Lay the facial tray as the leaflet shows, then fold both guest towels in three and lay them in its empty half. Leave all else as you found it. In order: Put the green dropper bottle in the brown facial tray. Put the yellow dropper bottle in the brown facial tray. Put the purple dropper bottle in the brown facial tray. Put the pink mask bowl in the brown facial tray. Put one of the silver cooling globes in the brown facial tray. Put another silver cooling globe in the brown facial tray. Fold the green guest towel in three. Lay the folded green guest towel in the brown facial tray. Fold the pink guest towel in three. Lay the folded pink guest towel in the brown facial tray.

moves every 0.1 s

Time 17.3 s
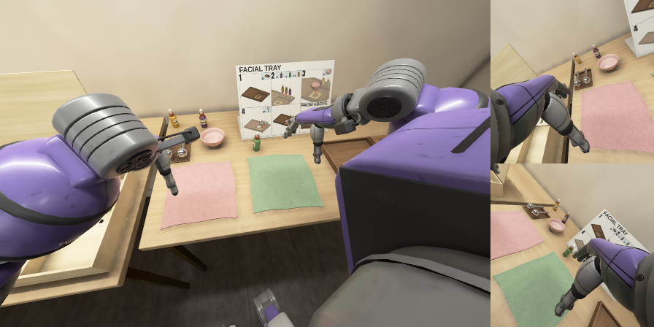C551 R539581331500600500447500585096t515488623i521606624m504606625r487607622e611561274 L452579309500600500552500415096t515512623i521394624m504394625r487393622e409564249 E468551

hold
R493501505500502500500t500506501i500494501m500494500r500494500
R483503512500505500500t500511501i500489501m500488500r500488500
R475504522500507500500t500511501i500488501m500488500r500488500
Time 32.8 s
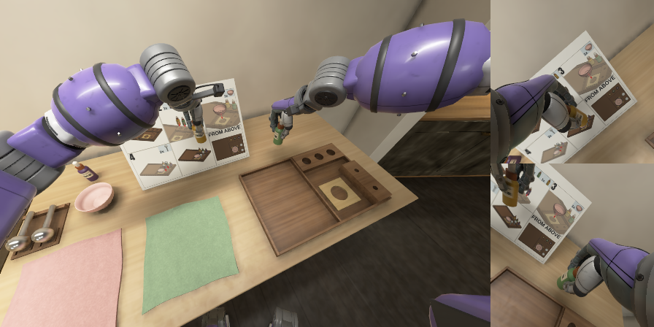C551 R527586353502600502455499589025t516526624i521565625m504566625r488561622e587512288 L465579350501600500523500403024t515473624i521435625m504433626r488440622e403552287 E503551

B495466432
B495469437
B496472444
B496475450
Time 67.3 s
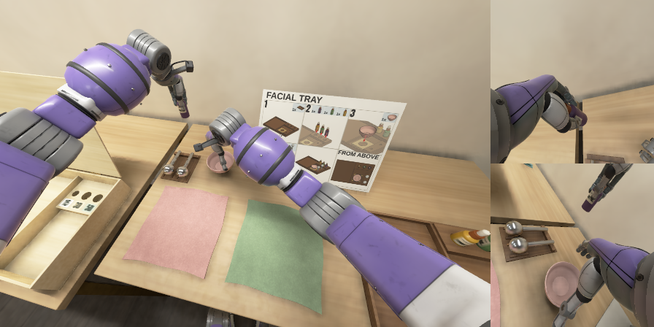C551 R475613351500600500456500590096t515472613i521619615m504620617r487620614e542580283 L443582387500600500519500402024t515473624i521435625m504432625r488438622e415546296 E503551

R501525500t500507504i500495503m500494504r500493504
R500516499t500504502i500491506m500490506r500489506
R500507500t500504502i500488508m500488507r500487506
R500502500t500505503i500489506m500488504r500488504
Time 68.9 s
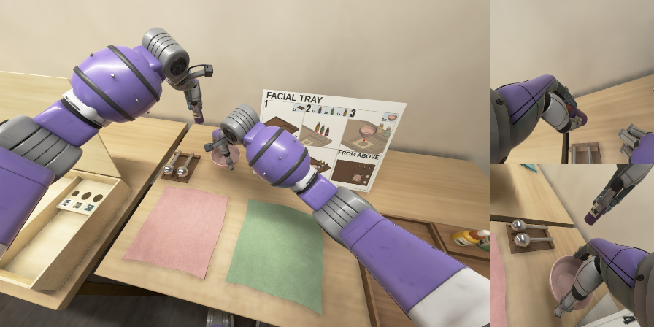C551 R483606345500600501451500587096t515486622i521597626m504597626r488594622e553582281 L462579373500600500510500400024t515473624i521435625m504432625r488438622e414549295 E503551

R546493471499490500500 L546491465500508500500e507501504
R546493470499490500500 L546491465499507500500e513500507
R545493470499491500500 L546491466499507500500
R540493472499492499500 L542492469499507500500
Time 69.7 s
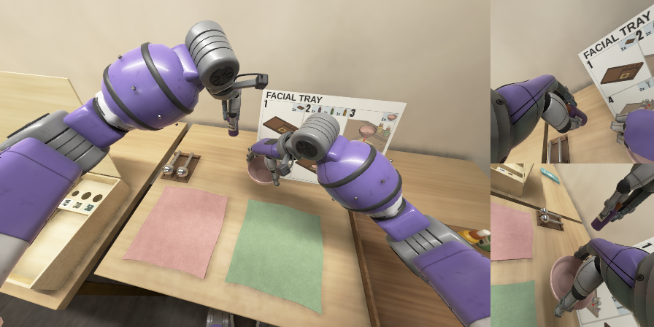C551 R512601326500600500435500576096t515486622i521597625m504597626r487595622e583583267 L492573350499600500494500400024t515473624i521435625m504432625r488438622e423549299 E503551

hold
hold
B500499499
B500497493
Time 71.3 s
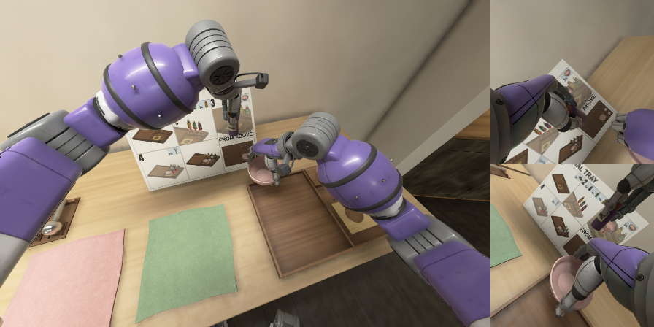C551 R513601326500600500434500575096t514486622i521597625m504597626r488595621e583583267 L492573350499600499494499400024t516473625i521435625m504433625r488438622e424549299 E503551

B499468423
B499470428
Rt500517504r500496501 B500473433
B500475438
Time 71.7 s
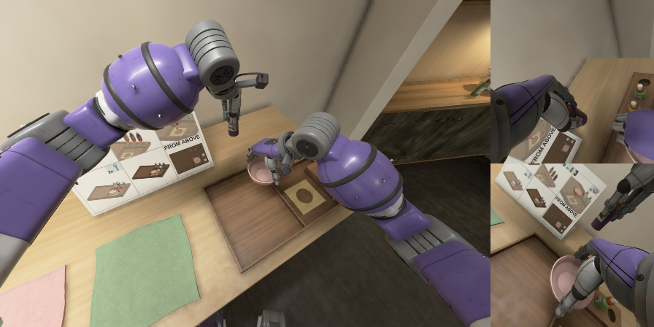C551 R513601326500600500434500575096t514486622i521597625m504597626r488595622e580583269 L492573350499600499494499400024t516473625i521435625m504433625r488438622e420549297 E503551

B500478446
Rt500517504r501498500 B500482455
B500486464
B500490475
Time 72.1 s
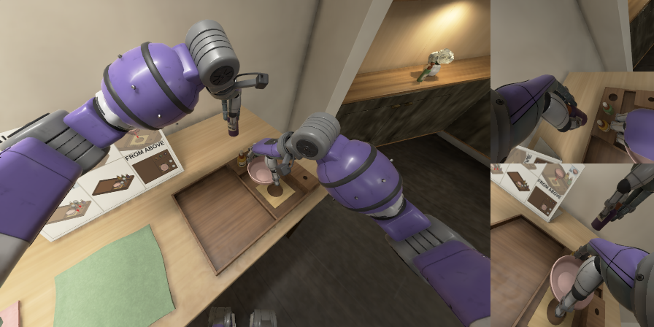C551 R512601326500600500434500575096t514486622i521597625m504597626r488595622e582583268 L492573350499600499494499400024t516473625i521435625m504433625r488438622e422549299 E503551

Lt500484495i499508498 B501494485
hold
hold
hold
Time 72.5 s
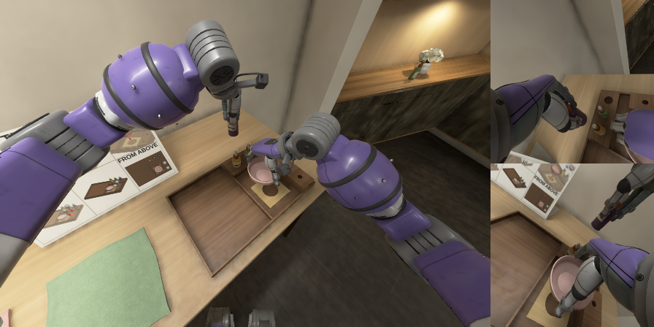C551 R513601326500600500434501575096t514486622i521597625m504597626r488595622e583583267 L492573350499600500494499400024t515473624i521435625m504433625r488438622e424549299 E503551

hold
Rt501516504m500494500r500497500
hold
hold
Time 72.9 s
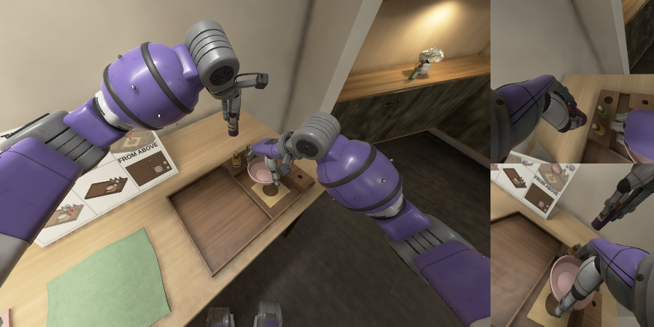C551 R513601326500600500434501575096t516486622i521597625m504597626r488595622e583583267 L492573350499600500494500400024t515473624i521435625m504433625r488438622e424549299 E503551

R501500499 L501501501
R507502493 L509505507
R514504487 L519511514
R524507478501500500500 L529520521501500500500
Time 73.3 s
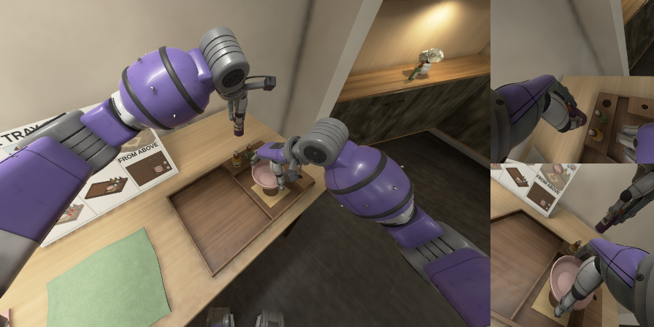C551 R516602323500600500434500575096t516486622i521597625m504597626r488595622e587583264 L496575353499600499494499400024t515473624i521435625m504433625r488438622e428550301 E503551

R532509470 L534529526
R535510466501500500500 L535539526
R534510468 L531545523502500500500
R526507476t499516503r500497500 L526547520e529514498
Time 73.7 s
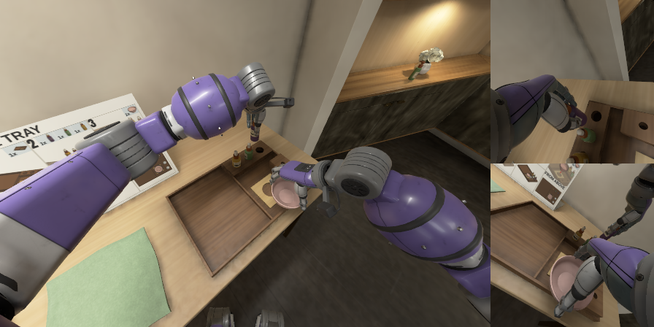C551 R531606308500600502434499575096t516486622i521597625m504597626r488595622e601580246 L511594365499600500494500400024t515473624i521435625m504433625r488438622e443555302 E503551

R517504483500500499500 L521547516e526513497
R508502491 L512539511
R502501497500500500500 L505529505
R500500500 L501515502
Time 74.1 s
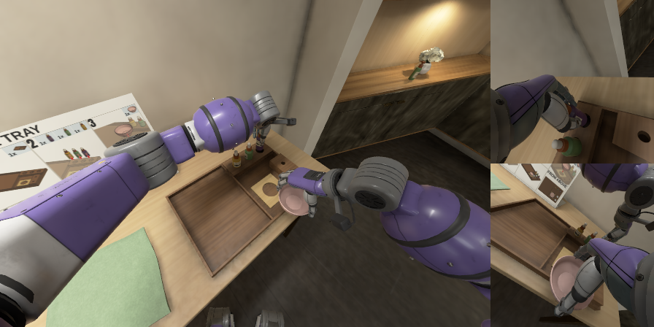C551 R534607305501600502434499575095t515487622i521596625m504597626r487595621e606577240 L516608368499600501494501400024t515473624i521435625m504433625r488438622e452560301 E503551

L501505500
hold
Rt498515503r501496501
hold
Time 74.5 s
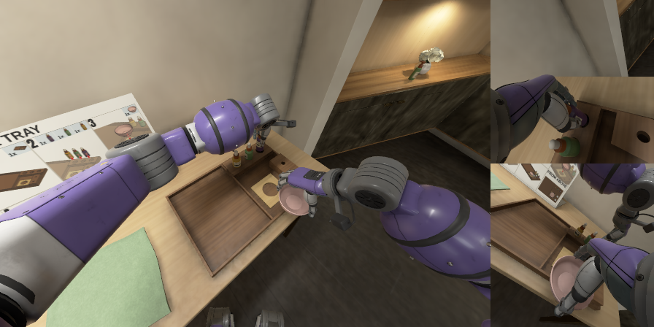C551 R534607305501600502434499575095t515487622i521596625m504597626r488595622e606577240 L516609368499600501494501400024t515473624i521435625m504433625r488438622e452561300 E503551

L500501500
Rr500498500 L501502500
L501504500
L500507500
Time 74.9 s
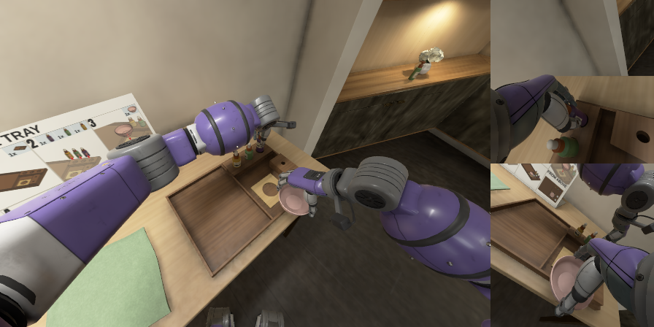C551 R534607305501600502434499575095t515487622i521597625m504597626r487595622e606577240 L516610368499600501494501400024t515473624i521435625m504433625r488438622e453561300 E503551

L500511500
L500513500
L500511500
L500507500
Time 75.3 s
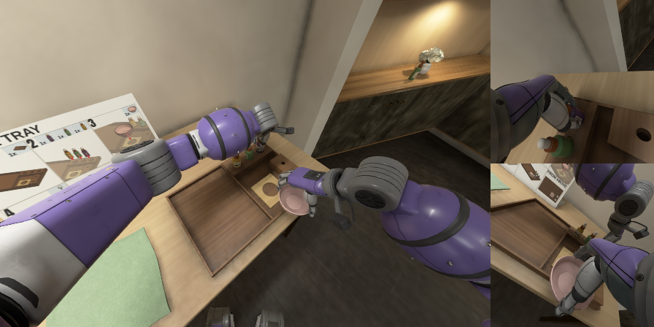C551 R534607305501600502434499575095t514487622i521597625m504597626r487595622e606577240 L516615369499600501494501400024t515473624i521435625m504433625r488438622e453563299 E503551

L500504500
hold
hold
R495500507 L500500500500499500500t500489498i500506499m500506498
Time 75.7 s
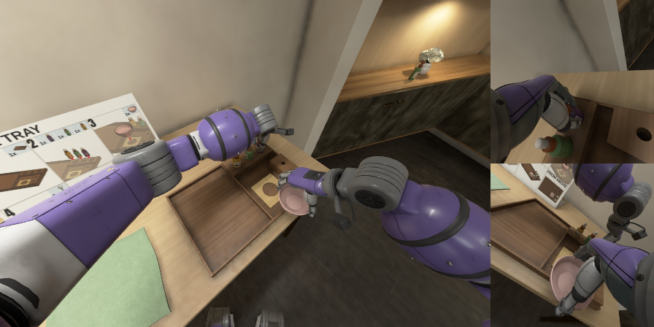C551 R534607305501600502434499575095t514487622i521597625m504597626r487595622e606577240 L516616369499600501494501400024t515473624i521435625m504432625r488438622e454564299 E503551

R488501516 L500500500500498500500t500496499i500502499m500502499
R481501525 L500500500500499500500t500501500i500499500m500499500r500499500
R476502531 L500499500500501500500t500501500i500498500r500498500
R474506533 L500491500500502500500t500501500i500498500m500498500r500497500
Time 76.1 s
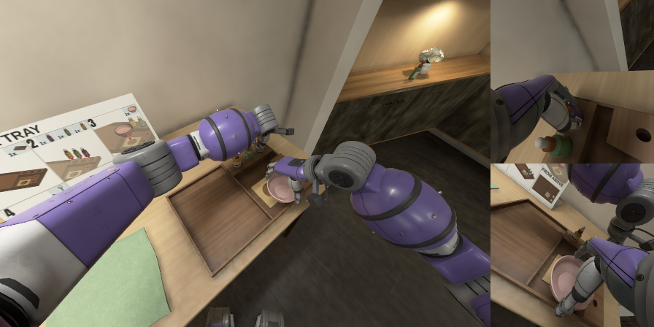C551 R527608315501600502434499575095t514487622i521597625m504597626r487595622e597582250 L516616368499600501495501400028t515475624i521433625m504431625r488437622e454564299 E503551

R476510530 L500480501t500502500i500498500m500498500r500497500
R486514518 L500469500t500506500i500494500m500495500r500493500
R495516507 L500462499t500510500i500490500m500491500r500487500e495482507
R499510501 L500457500t500508500m500493500r500487500e496478508
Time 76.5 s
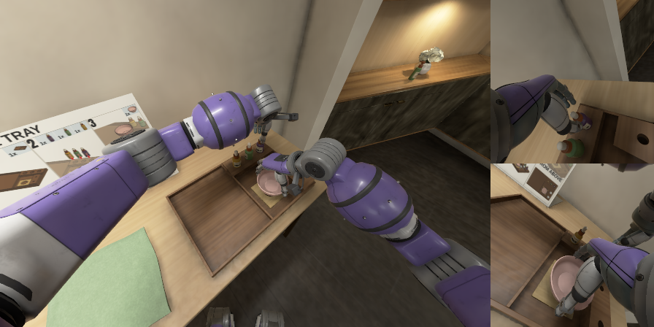C551 R520614324501600502434499575095t514487622i521596625m504597626r487595622e589586257 L516601369499600502494502400043t515482625i522425625m504424625r488426622e452559301 E503551

L500457500e498479507
Rt500514503i499491501 L500464500e499484506
L500475500e500488504
R501500500 L500488500
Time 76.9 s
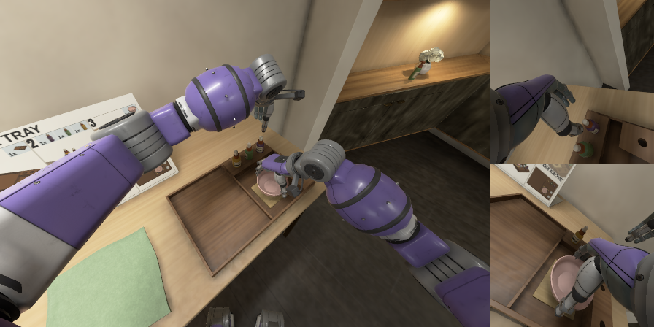C551 R520614323501600502434499575095t515487622i521596625m504597626r487595622e589586256 L516587369500600502494502400048t515485624i522422625m504422625r488421622e451551304 E503551

hold
hold
hold
R500502500
R500504500
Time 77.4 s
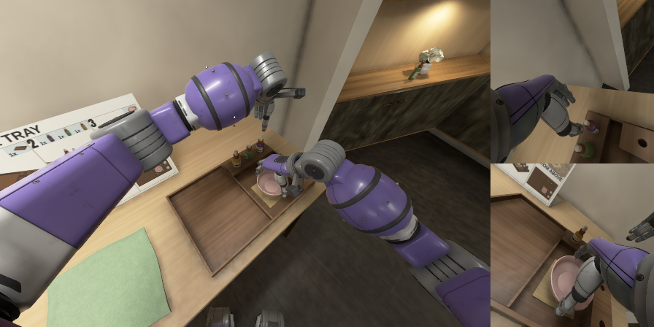C551 R520615323501600502434499575095t515487622i521596625m504597626r487595622e589586256 L516587369499600501494501400048t515485624i522422625m504422625r488421622e451551304 E503551

R499506500
R499506500
R500506500
R500506500
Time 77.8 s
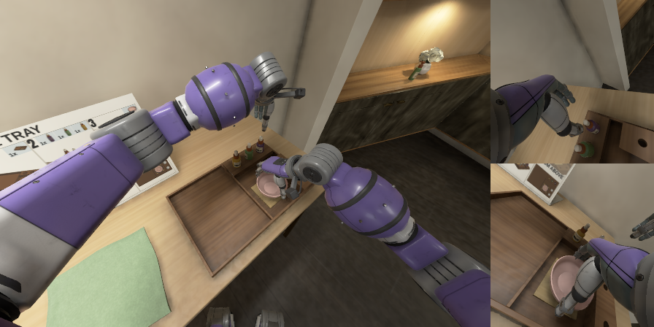C551 R520618324501600502434499575095t515487622i521596625m504597626r487595622e589587255 L516587369499600501494501400048t515485624i522422625m504422625r488421622e451551304 E503551

R500504500
hold
hold
R500501500500499500500t500507502i499496501m500497500r500498500 L492495494
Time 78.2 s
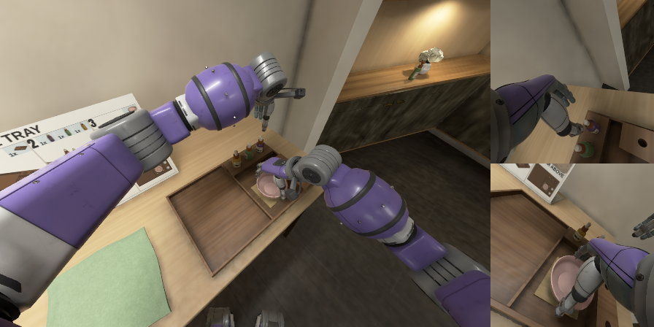C551 R520618324501600502434499575095t515487622i521596625m504597625r487595622e589587255 L516587368499600501494501400048t515485624i522422625m504422625r488421622e451551304 E503551

R500501500500498500500t500499500i500499500m500499500r500499500 L483490487
Ri500501500m500501500r500501500 L473485480
R500501500500501501500t500499500i500502500m500502500r500502500 L467481473
R500500500501502501500i500502500m500503500r500503500 L463478470
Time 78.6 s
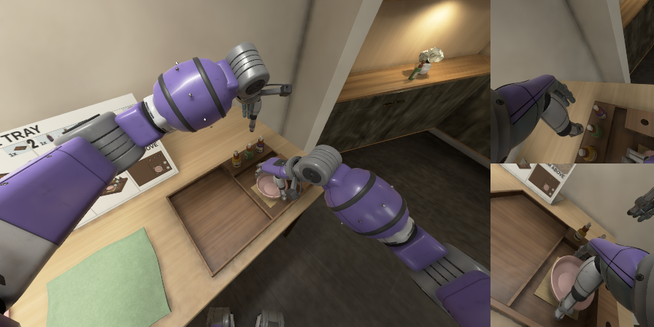C551 R520619324500600502434499575096t515483621i521599625m504599626r487596622e589587255 L504580359500600502494502400048t515485624i522422625m504422625r488421622e438552303 E503551

R500498500501501500500t500499500i500502500m500503500r500504500 L465479472
R500489500t500497498i500509498m500509499r500512499 L472483478e470493493
R501478500500501500500t500504502i500497501m500497500r500497500 L481489485
R502469502501505502500t500514504i500488501m500489500r500488500 L490494492
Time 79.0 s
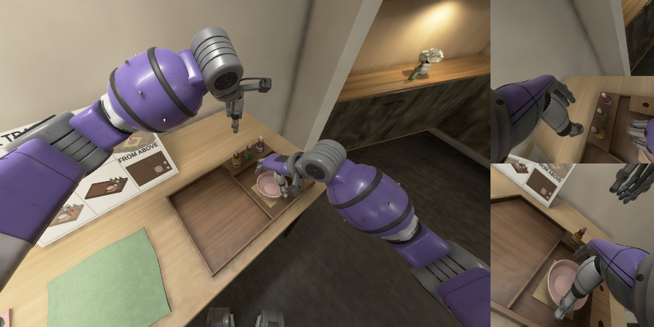C551 R520612324500600503436498576096t515484621i521601625m504601625r487599622e589586256 L493574350500600502494502400048t515485624i522422625m504422625r488421622e425550300 E503551

R502466503502511504500t500518504i500491501r500488500
R503476505503518506500t500515502i500493500m500488500r500490500
R503488506504522508500t500510501i500491500m500488500r500489500
R503496505505524508500t500505499i500490500m500490500r500495500
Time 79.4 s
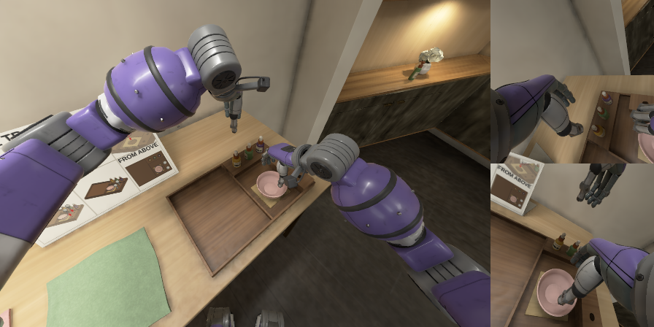C551 R521603326491599509460488591068t515503626i521587626m504584625r487584622e588588255 L493573350499600501494501400048t515485624i522422625m504422625r488421622e424550299 E503551

R503498505505525508500t500504499i500491500m500495500r500495500
R503498506505525509500t500507499i500497500m500498500
R503498506505524508500t500509500i500497500
R503499505505524508500t500501500i500497500m500498500
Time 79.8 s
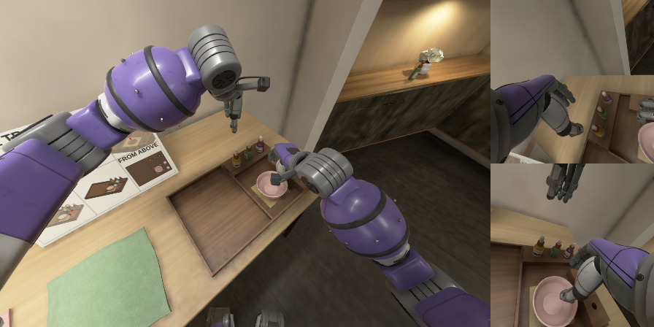C551 R522602329485597519493479598057t515510625i521581626m504581625r487581622e581595249 L493573350499600501494501400048t515485624i522422625m504422625r488421622e424550299 E503551

R503499505505525508500t500507500i500493499m500496499
R502499505505525508500t500503500i501500500m501500500
R502499505505524508500t500506500i500499500m500499500e473512493
R502499505505524508500t500500499i500503500m500502500e472510495
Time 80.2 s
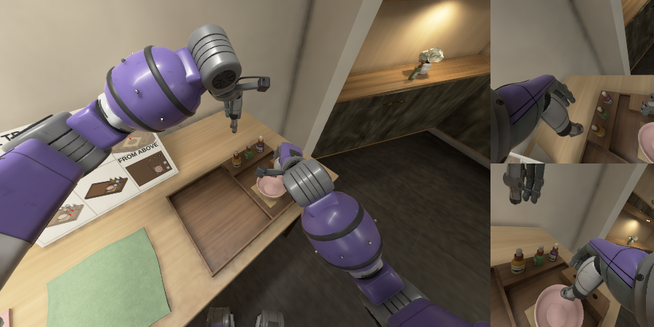C551 R524601332482592535536474589049t515515625i521578626m504579625r487581622e570601245 L493573350499600501494501400048t515485624i522422625m504422625r488421622e424550299 E503551

R502499505505525508500i500502500e470509497
R501499505505525508500t500498500e477504504
R501499506504524508500e487499512
R502498506505525508500e486497515
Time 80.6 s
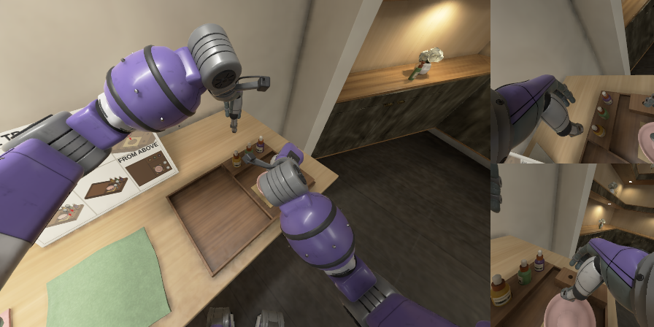C551 R525600335486587547570475567052t515513625i521580626m504580625r487581622e560603246 L493573350499600501494501400048t515485624i522422625m504422625r488421622e424550299 E503551

R502498506505525508500e478499510
R501498506505524508500e471501507
R501499505504523508500e470500506
R501499504503518506500e477499506
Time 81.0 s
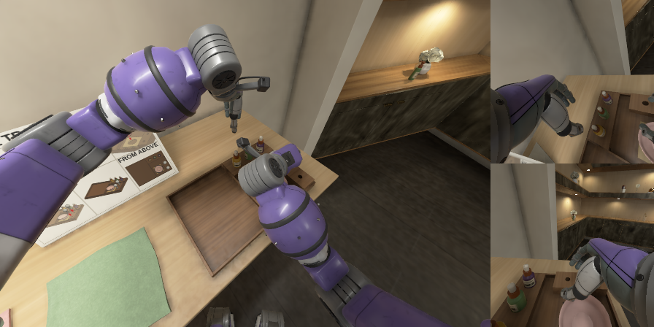C551 R526599337494582557591481537052t515513625i521580626m504580625r487581622e549603250 L493573350499600501494501400048t515485624i522422625m504422625r488421622e424550299 E503551

R501499503503513505500
R500500502501506502500
hold
R500500500500500500500
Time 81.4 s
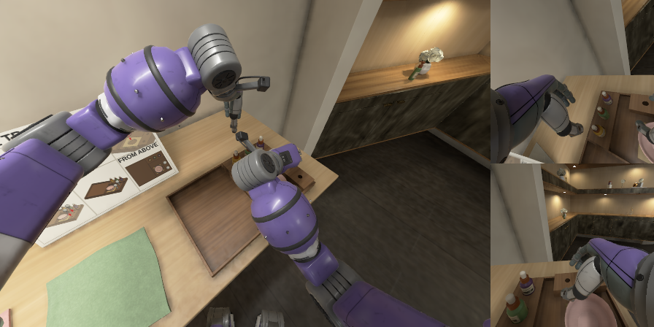C551 R526599338497581558594483528052t515513625i521580626m504580625r487581622e545602251 L493573350499600501494501400048t515485624i522422625m504422625r488421622e424550299 E503551

hold
hold
B499502504
B499504512
B498508521
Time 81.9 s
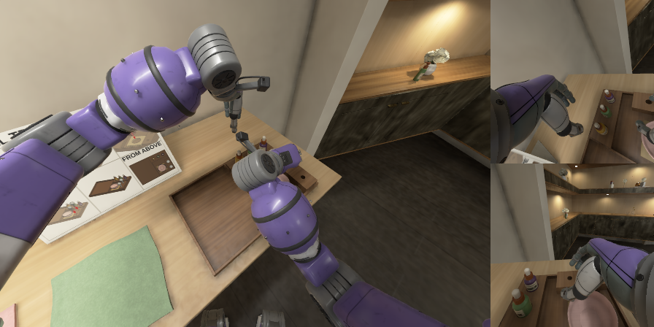C551 R526599338497581558594483529052t515513625i521580626m504580625r487581622e545602251 L493573350499600501494501400048t515485624i522422625m504422625r488421622e425550300 E503551

B496511529
B495514537
B494516545
B493519552
